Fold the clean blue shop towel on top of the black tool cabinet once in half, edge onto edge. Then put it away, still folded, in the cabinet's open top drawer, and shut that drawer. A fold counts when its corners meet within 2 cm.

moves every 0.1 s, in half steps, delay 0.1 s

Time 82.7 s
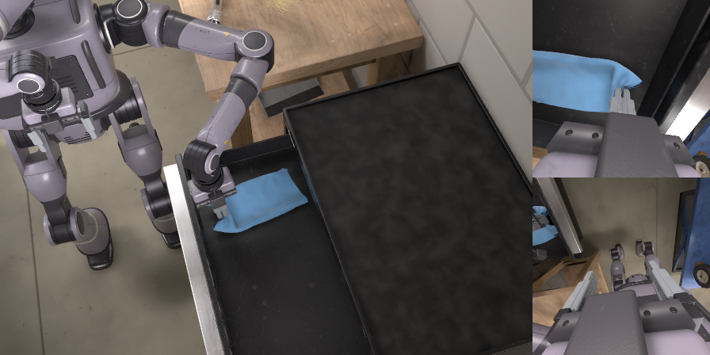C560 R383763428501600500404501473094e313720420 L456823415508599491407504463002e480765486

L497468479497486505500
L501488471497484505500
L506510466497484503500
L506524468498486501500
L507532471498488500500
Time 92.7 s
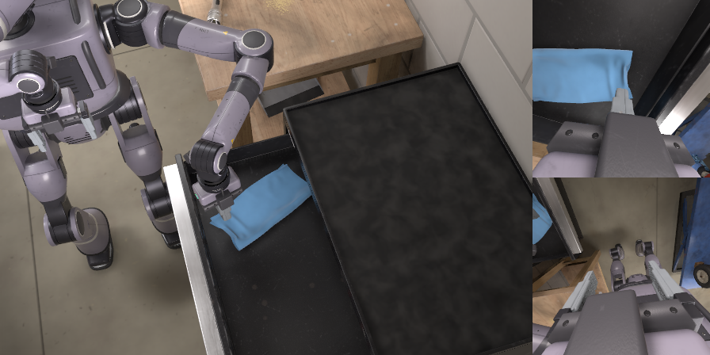C560 R383763428501600500404501473094e313721420 L460820411506599489413500450000e479766485

hold
hold
L496462499501504502500
L490424498505508503500
L480406491508510502500
L466416486509510498500
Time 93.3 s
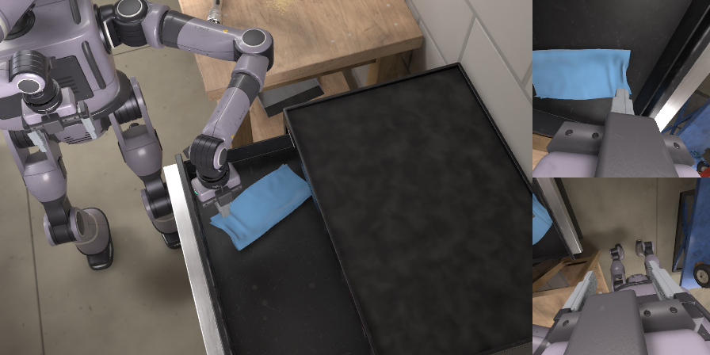C560 R383763428501600500404501473094e313721420 L459810411505600491411500453000e478762483

L443442474510510494500e468466435
L419470462511510490500e456474419
L405490457512508486500e441478410
L404500456512508486500
L407512457512508486500
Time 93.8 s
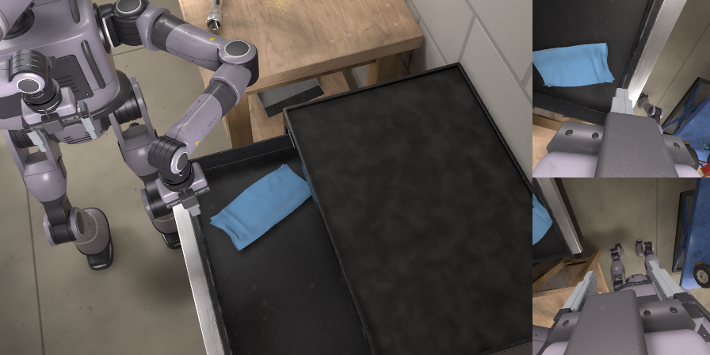C560 R383763428501600500404501473094e313721420 L440800402512599500408511461000e466756463

L415526461509508488500
L443552474506504491500
L472572487503502495500
L497582497
L510576502
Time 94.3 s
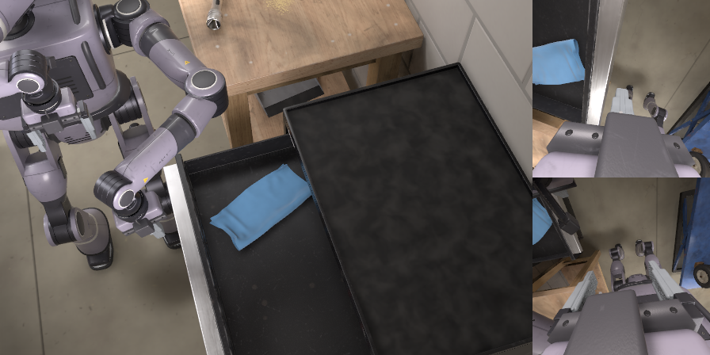C560 R383763428501600500404501473094e313721420 L425809395520598506408521466000e455759451

L525550508e519518515
L536522511e524504520
L540504512e527496523
L544502513
L560500516
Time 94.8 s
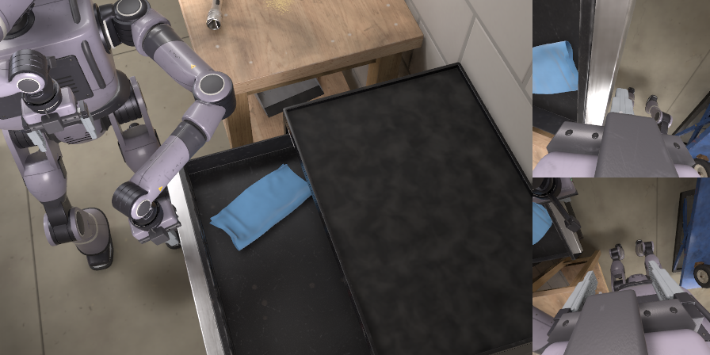C560 R383763428501600500404501473094e313720420 L431820397520598506408521467000e459764455

L581500522
L591500524
L589500523
L587500523
L587500523
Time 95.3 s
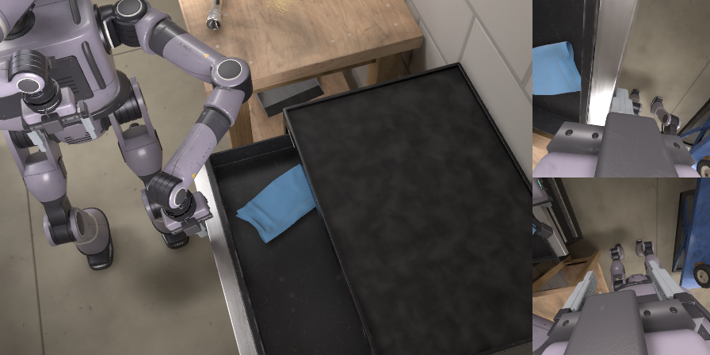C560 R383763428501600500404501473094e313721420 L451820403520598506408520467000e470764467

L589500523e529492544
L589500523
L589500523
L587500523
L589498523
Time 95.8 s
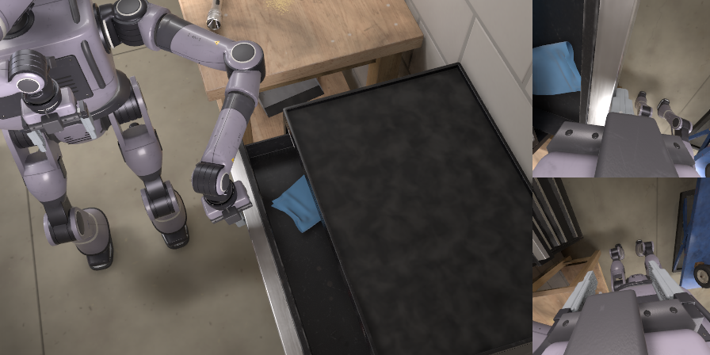C560 R383763428501600500404501473094e313720420 L470820408520598506408520467000e475763476

L587498523
L577498521
L564498515499500498500
L547498511
L535498508
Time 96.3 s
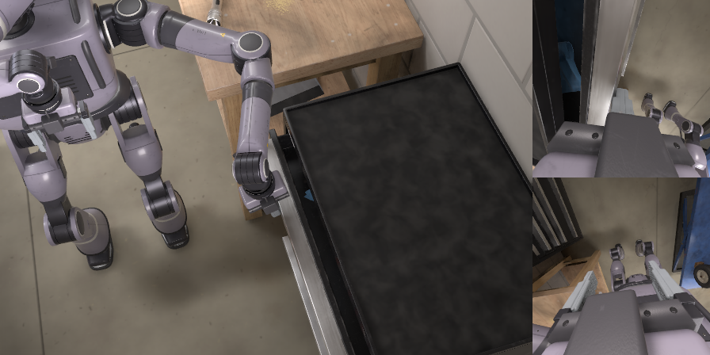C560 R383763428501600500404501473094e312720420 L491820414520598506408520467000e479764483

L529498507
L527498507
L519498505
hold
L500500500
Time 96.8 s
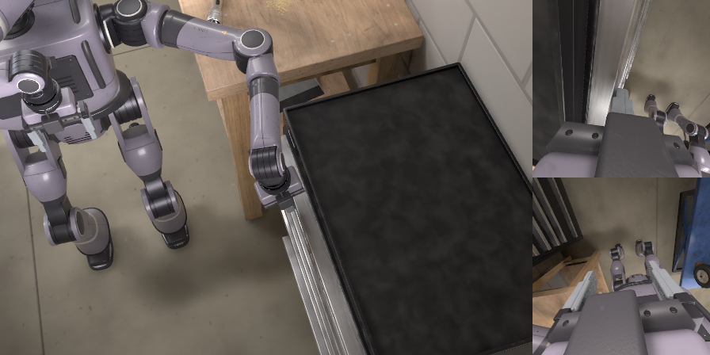C560 R383763428501600500404501473094e313720420 L497820416520598506408521467000e479764485

hold
L496500499
L475494492e499492494
L454486487500500500512e495488488
L442470484e494488482
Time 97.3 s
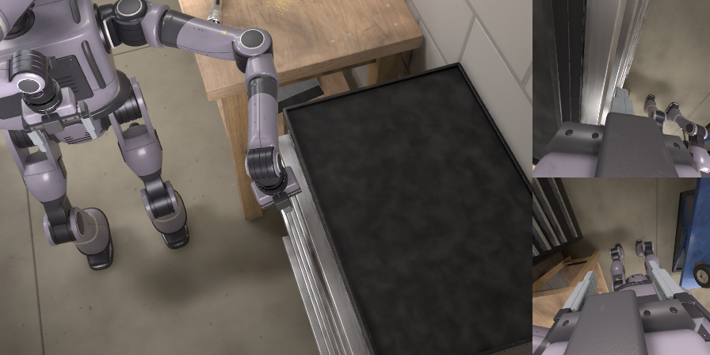C560 R383763428501600500404501473094e313720420 L494819415520598505408521467000e479763484

L442454484500500500534e493482486
L448438485
L454426487500500500523
L458420488
L460424488501500502503
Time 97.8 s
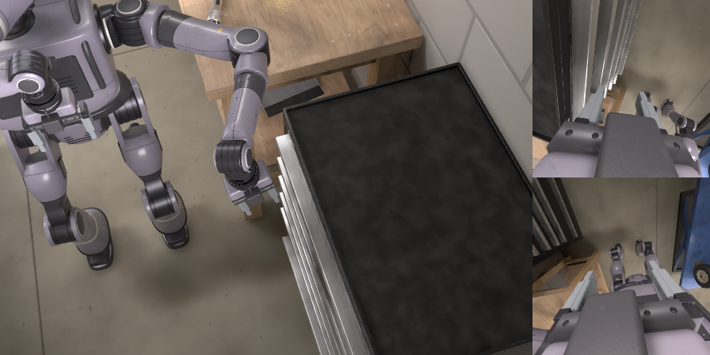C560 R383763428501600500404501473094e313721420 L479803411521598505408521467057e477757479

L471448491
L487476495
L498494500
hold
hold
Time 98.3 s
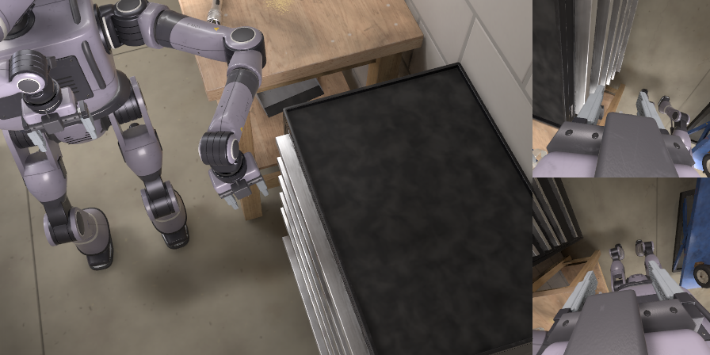C560 R383763428501600500404501473094e313721420 L475795409520598506408521467060e475754477

L500500500
hold
hold
hold
hold
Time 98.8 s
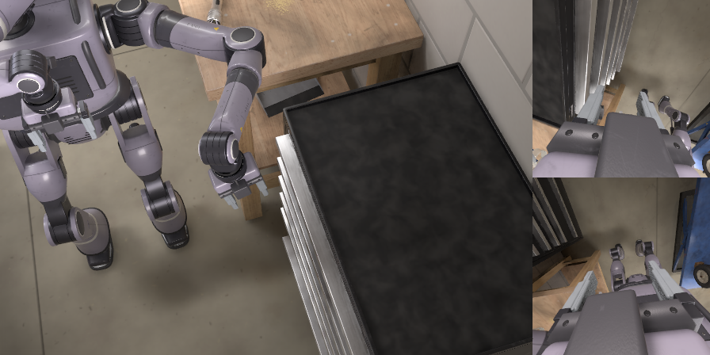C560 R383763428501600500404501473094e313721420 L475795409520598506408521467060e475754477

hold
hold
hold
hold
hold
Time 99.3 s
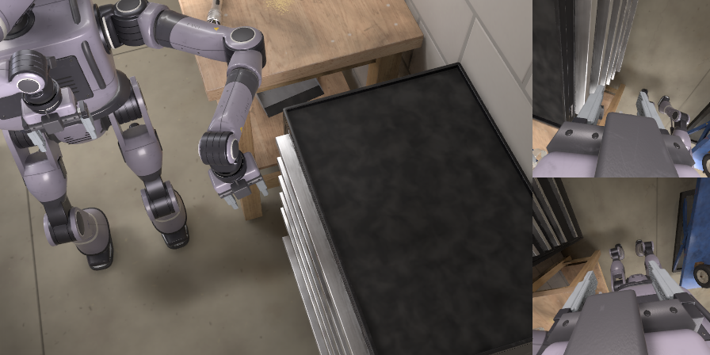C560 R383763428501600500404501473094e313721420 L475795409520598506408521467060e475754477

done
